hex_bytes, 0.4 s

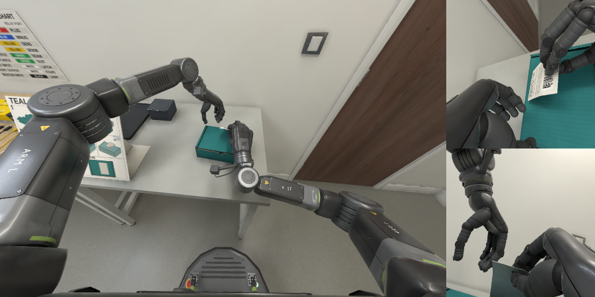R 29 391 451, -25 38 89, 19 -88 43, 0, tips 15 40 123, 20 51 125, 4 52 123, -12 50 121, -27 51 109. L -48 395 515, -13 99 -5, -92 -14 -38, 40, tips 15 -20 124, 21 -74 125, 4 -74 125, -12 -75 122, -27 -77 110. Base. Camera 1383, 0 75 67, 100 0 0

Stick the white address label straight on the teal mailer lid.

7F97EC7EC81F83E7C7FFF80080080080080080080080080080080080080080080080080080080080080095C800800800800800800800800800800800800800800800800800800
